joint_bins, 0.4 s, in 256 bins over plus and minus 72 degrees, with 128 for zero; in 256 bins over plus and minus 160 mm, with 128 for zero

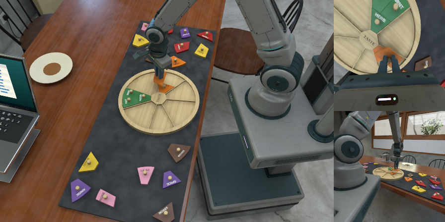R joints 34 29 6 120 -5 31 -54, 437 -210 812, 1 0 -100, 49 -87 0, 11. Torso joints 449. Base. Camera 499 556 1661, -7 -56 -82, -99 13 -1

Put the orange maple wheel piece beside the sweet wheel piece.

140 130 132 128 124 126 105 0 128 128 128 128
